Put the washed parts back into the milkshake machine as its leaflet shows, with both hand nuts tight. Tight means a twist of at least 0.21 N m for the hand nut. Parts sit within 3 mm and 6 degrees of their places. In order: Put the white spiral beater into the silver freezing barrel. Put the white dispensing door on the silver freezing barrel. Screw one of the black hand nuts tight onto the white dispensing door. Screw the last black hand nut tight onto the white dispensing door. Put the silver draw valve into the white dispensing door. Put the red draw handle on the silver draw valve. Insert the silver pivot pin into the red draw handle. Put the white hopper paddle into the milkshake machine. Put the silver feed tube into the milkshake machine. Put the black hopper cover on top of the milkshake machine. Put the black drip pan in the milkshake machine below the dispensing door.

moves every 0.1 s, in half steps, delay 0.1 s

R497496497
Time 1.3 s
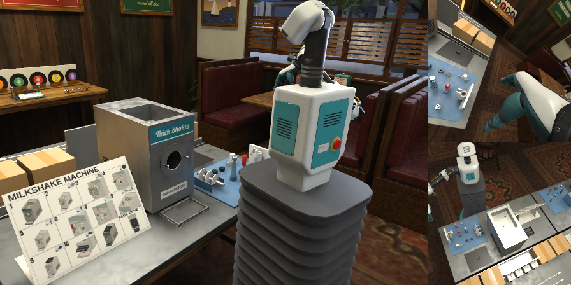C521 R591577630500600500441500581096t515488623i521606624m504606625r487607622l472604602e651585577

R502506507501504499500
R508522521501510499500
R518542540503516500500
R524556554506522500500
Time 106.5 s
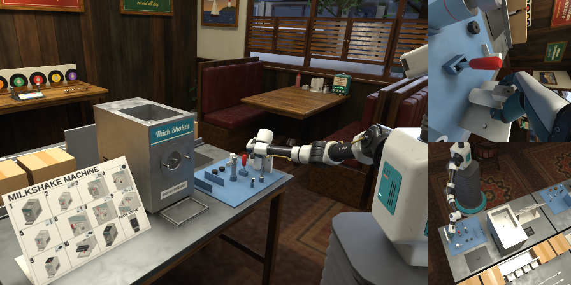C521 R566666635543577547426500568040t515519624i524574625m507573625r490541565l479540559e613619533

Ri500495500m500495500
Rt500499500i500495500m500495500
Rt500506499i500497499m500497499
R504494495t502520496i499492498m499493497r500500498l500500498
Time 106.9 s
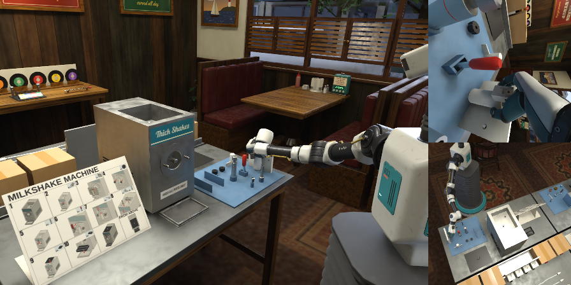C521 R566666635543577548426500568036t515518624i524570626m507569625r490541565l479540559e613619533

Rt503534490i498486496m499488495r500500497
Rt504535488i498484495m499486494l500500497
Rt504535488i498481495m500483494r500500497
Rr500500497l501501498
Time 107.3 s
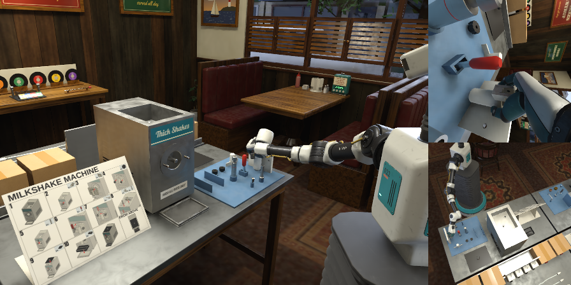C521 R566666635543577547426500568032t515522624i524570625m506569625r490541562l479540556e614619533

Rt503534488l501501498
Rr500500497l500501498
R502492494
R502474494498500499500r500501497l500500498
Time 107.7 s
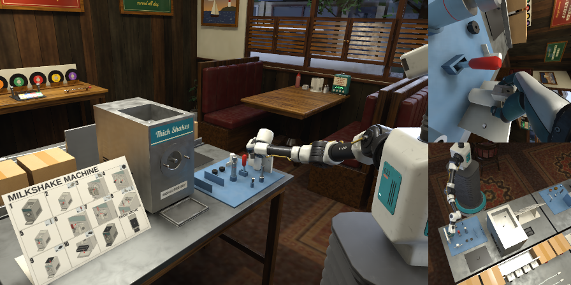C521 R566666635543577547426500568032t515522624i525570626m507569625r490541559l479541554e614619533

R502450491500500497500
R498426480498502493500l500501498
R494416467494504488500r499501499
R482406455491504485500
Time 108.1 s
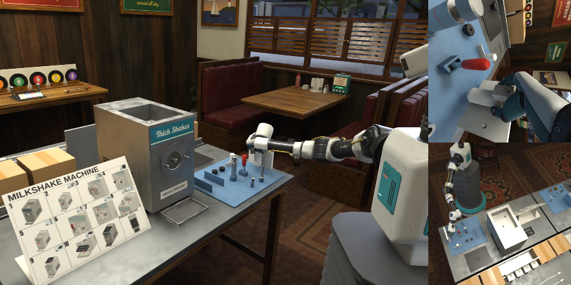C521 R566655632547576545427504569032t515522624i525570626m507569625r490542557l478542551e618614536

R476402450489504486500
R474404443487502487500
R474408437483498489500
R473414432482494491500
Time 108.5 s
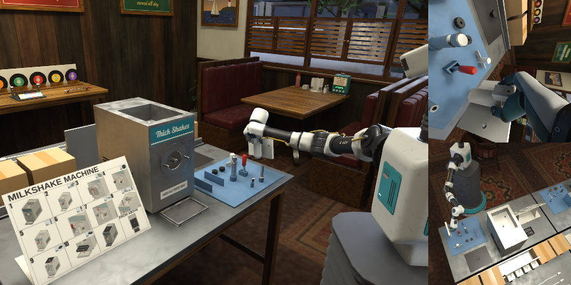C521 R561638622554575539429516568032t515522624i525570626m507569625r490542556l478542551e615610538

R470420429484492492500
R465428425484488495500
R461434422483482496500
R462440420483478496500
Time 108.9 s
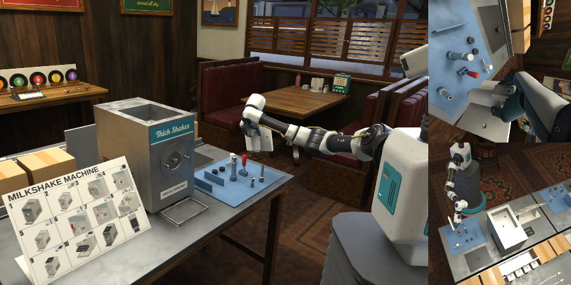C521 R554625608554576535424526560032t515522624i525570626m507569625r490542556l478542551e609608537

R462444420484474497500
R460450419486470499500
R459456418486466501500
R458466422486466501500
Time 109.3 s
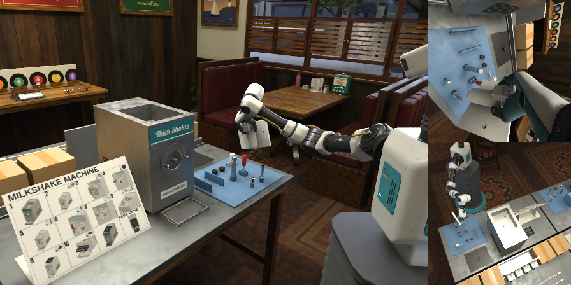C521 R546616593548579538415532541032t515522624i525570626m507569625r490542556l478542551e606607536

R457470426490464502500
R454474429492464504500
R455476432493464505500
R455480435493464505500
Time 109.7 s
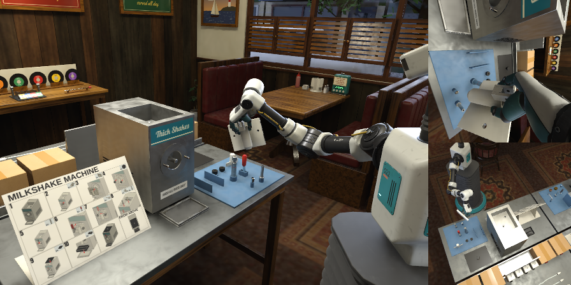C521 R537612580537582543407532518032t515522624i525570626m507569625r490542556l478542551e602609534

R454484437495464506500
R451488437497466507500t504534488i497481494r500501499
R448492437498466509500
R448496437498464509500
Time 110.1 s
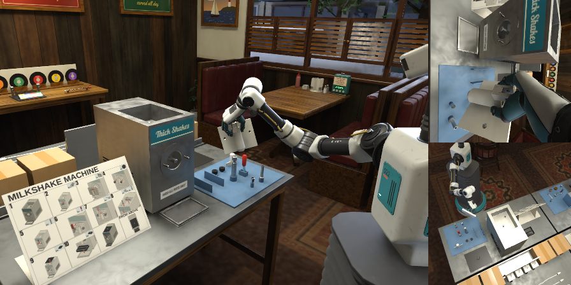C521 R527610568522585548404528494032t515522624i525570625m507569625r490543556l478542551e596612531

R451500437500464510500
R451504437498464512500
R449506436500466513500
R448510437500466513500
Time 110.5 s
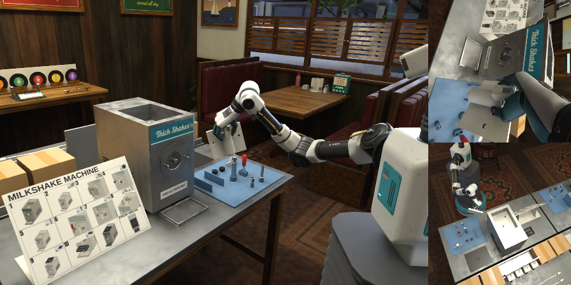C521 R516612556504586551407521471032t515522624i525570625m507569625r490543556l478542551e593616527

R448512437500466513500
R448516437501466514500
R448520437503468515500
R448526437502468517500
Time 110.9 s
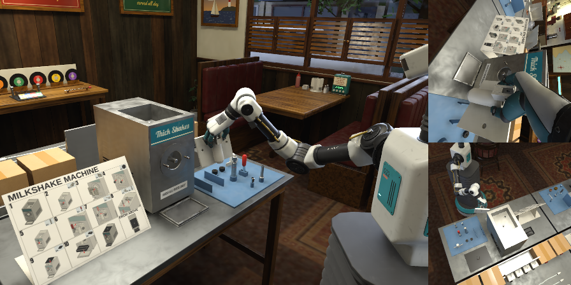C521 R504616544485585550414513451032t515522624i525570625m507569625r490543556l478542551e590621522

R447530439502468517500
R450536438503468518500
R449540438505470519500
R449542446506474521500
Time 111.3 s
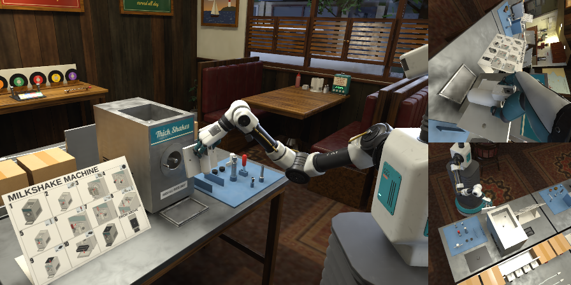C521 R493623532464581546425505434032t516522624i525570625m507569625r490543556l478542551e589629515

R446538459505478519500
R452524487503486513500
R464504509
R483492515
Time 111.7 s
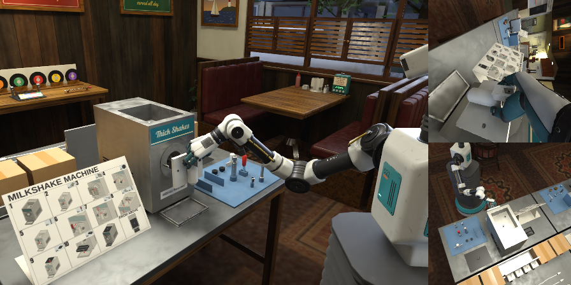C521 R483629528453577543432500426032t516522624i525570625m507569625r490543556l478542551e585632509

R496492505502500501500
hold
R503494497
hold
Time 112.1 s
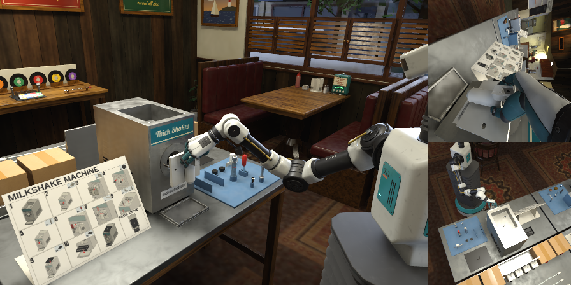C521 R482629529453577544432500426032t516522624i525570625m507569625r490543556l478542551e585631509

hold
hold
hold
R501494498
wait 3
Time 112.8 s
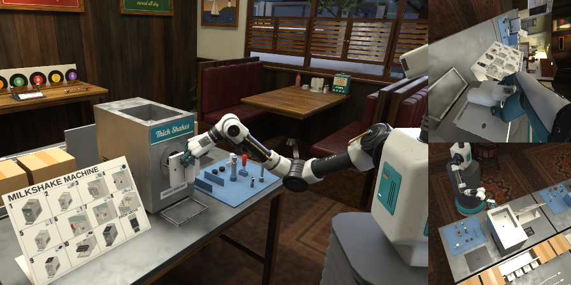C521 R482629530453577544432500426032t516522624i525570625m507569625r490543556l478542551e584631509

hold
R498494499502500501500
R493494502502500504500
R490494502
R492496504502498504500
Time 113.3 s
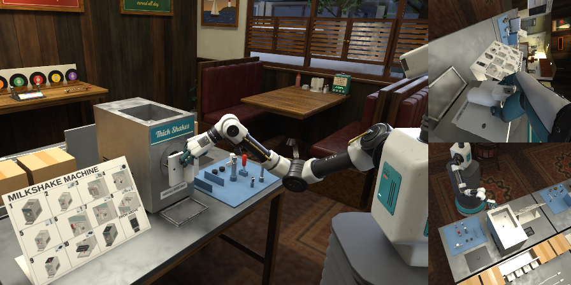C521 R481629530452576544432500426032t516522624i525570625m507569625r490543556l478542551e584631509

R493496502
R493498505
R492494504502500501500
R493494502
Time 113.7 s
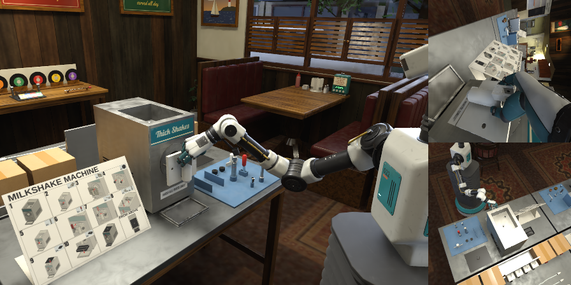C521 R479630532451575544433500426032t516522624i525570625m507569625r490543556l478542551e582630508

R493494502
R495494503
R495494506
R496494505
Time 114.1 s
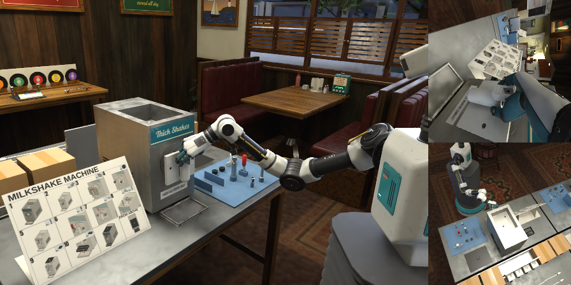C521 R477629533450575544433500426032t516522624i525570625m507568625r490543556l478542551e581629508

R495496506t504535487
R493496505
R493492505
R495492503
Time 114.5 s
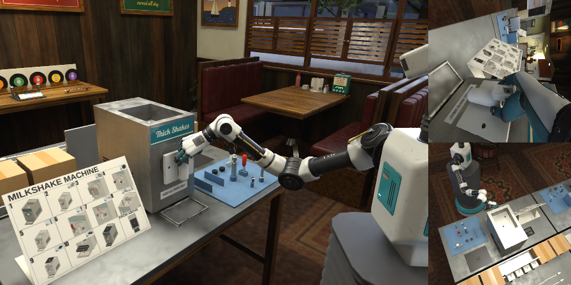C521 R475629534451575544433500426032t516522624i525570625m507568625r490543556l478542551e579628507

R496492505
R496494505
R493494505
R495494503
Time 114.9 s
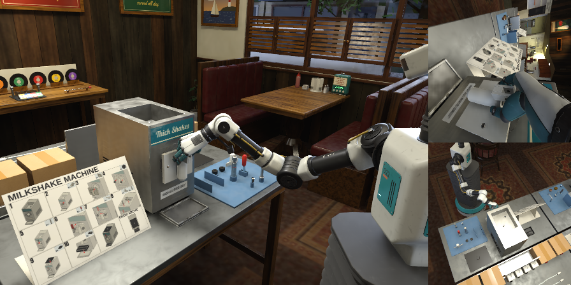C521 R474629536451575544433500426032t517522624i525570625m507568625r490543556l478542551e578626507

R496494502
R496496505
R493496505t501534488i496480494m499484493
R492496507
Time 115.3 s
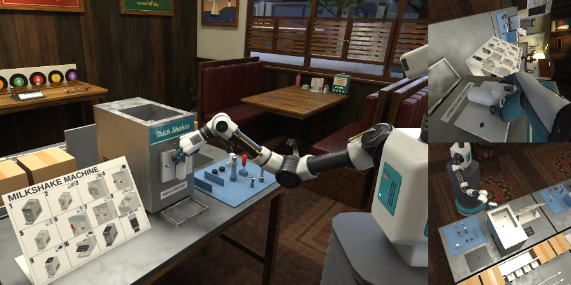C521 R473629537451575545433500426032t519523624i524571626m507568625r490543556l478542551e576625507

R503496497
Rt499533489
R501496498
hold
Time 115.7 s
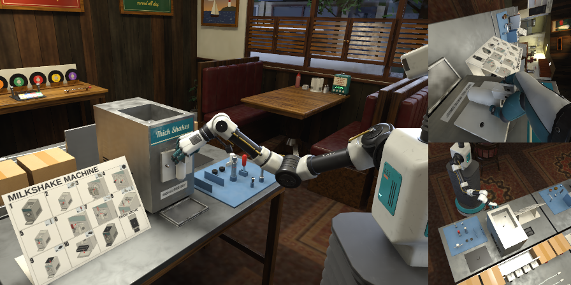C521 R473629536451575545433500426032t519523624i523571625m507568625r490543556l478542551e577625507

Rt498533488
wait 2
R503494500502496501500
R502494501503492500500
R502494501503490500500
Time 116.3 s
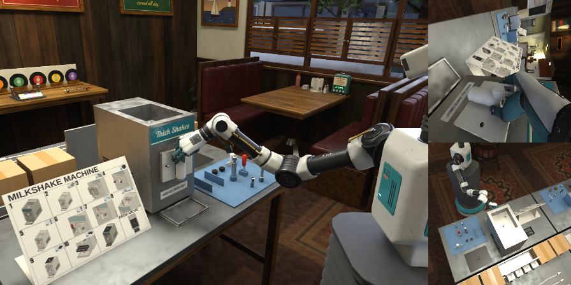C521 R473629536450575544434500425032t518523624i523571626m507569626r490543556l478542551e577625507

R502494504503490500500t497533488i498479494
R503496505503490500500
R502496504500490500500
R503492503500492500500
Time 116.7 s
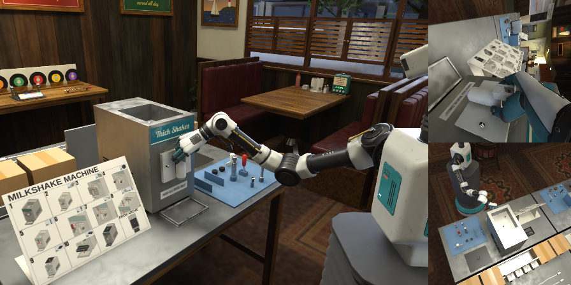C521 R473629538448574542438502421032t516523624i523571626m507569626r490543556l478542551e576623508

R502492501500494500500
R502494501
R499494502
R499494502
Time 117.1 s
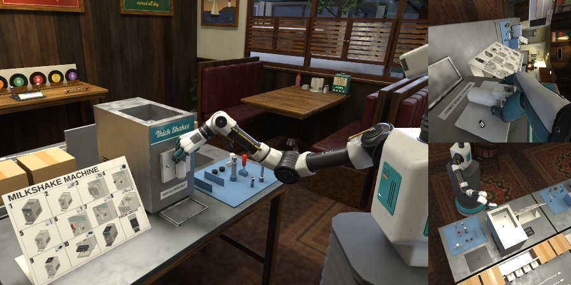C521 R472629538447575540441502419032t516523624i523571626m507569626r490543556l478542551e576622509

R497494503
Rt497533488i498480494m499483492
hold
hold
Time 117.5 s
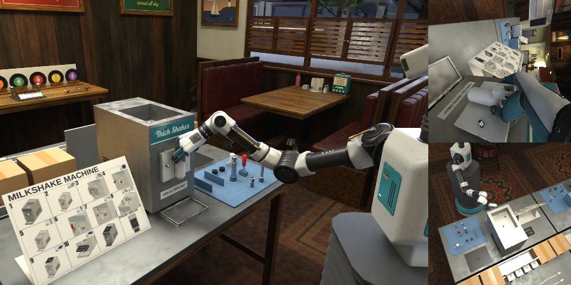C521 R472629538447575540441502420032t517523624i524571626m506569625r490543556l478542551e575622509

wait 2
R503494497
hold
R501494498500500500500
hold
R503494497t496532488
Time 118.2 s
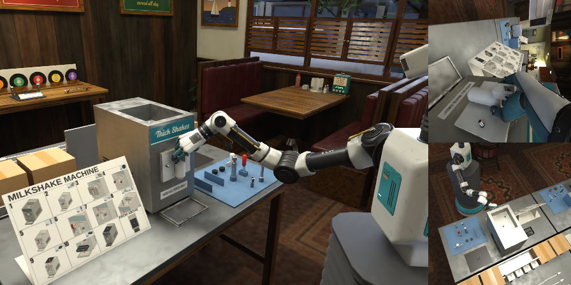C521 R472629538448575541440502420032t517523624i524571626m506569625r490543556l478542551e575622509

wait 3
Rt497525493i499485496m500487495
Rt498509498i500495499m500495498
Rt500499500i500501500m500501500
Rt500497500i499503500m500503500
R503496497t500496500i499505500m500505500
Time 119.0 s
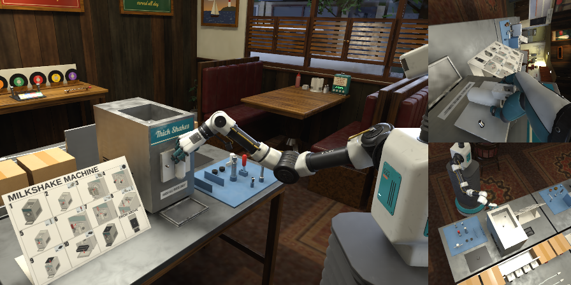C521 R472629538448575541440502420035t517521624i524573626m506570626r490543556l478542551e575622509

Rt499488500i499513500m500513500r500498504l501498503
Rt499490500i500509500m500511500r500499504l500499502
Rt499494500i500504499r500498507l500498505
Rt499499500m500501499
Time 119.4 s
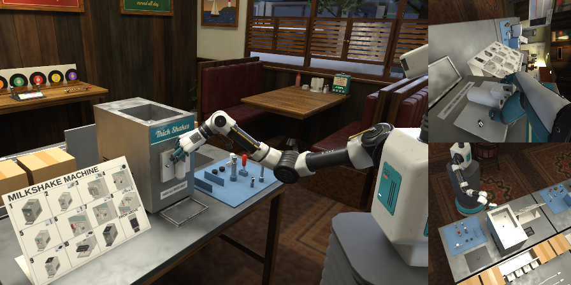C521 R472629538447575541440502420057t516511624i523583626m507582626r490541559l478541553e575622509

Rt500501500r500500504
R505494497t500501500r500500502l501500502
R513478487502498501500r500500502
R523460478l501500502
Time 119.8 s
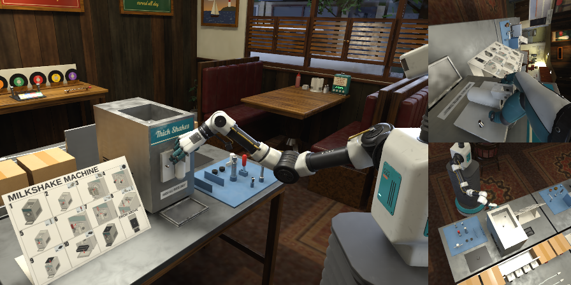C521 R472629538447575540441502420056t515511624i523582625m506582625r490541564l478539558e576622509

R535450466500500500500r500500501
R541456462495502496500
R548484457486504491500l500500501
R552516455477508487500
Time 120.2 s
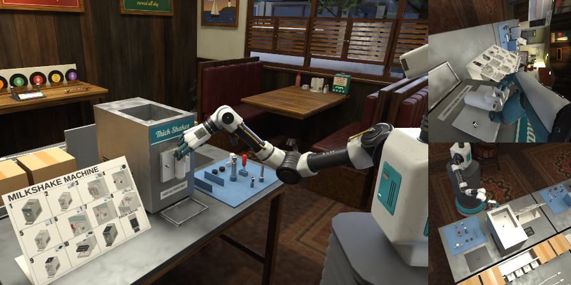C521 R479621532448576540440501420056t515511624i523582625m506582625r490540566l479539559e580624511

R561546459474514481500
R564560472472518480500
R564566488474522479500
R560568502474526479500
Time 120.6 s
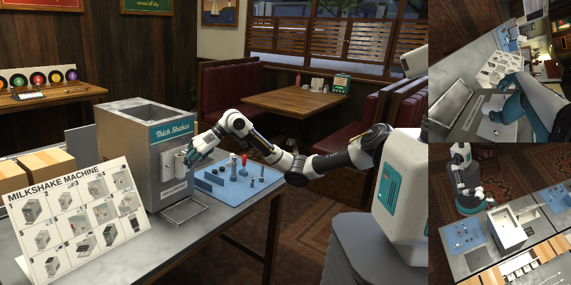C521 R491631525461587530433495426056t515511624i523582625m506582625r490540566l479539560e592630516

R554568516476528478500
R549566525479530478500
R545564537482532481500
R543562545485534483500
